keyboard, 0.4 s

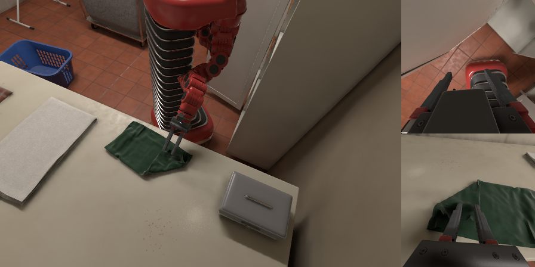R -37 805 411, -36 61 -71, -89 0 45, 29. L 335 1053 1437, 0 100 0, 38 0 -92, 80. Camera 1750, 10 84 53, 99 -12 0

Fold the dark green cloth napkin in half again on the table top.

R> a2 f7 x2
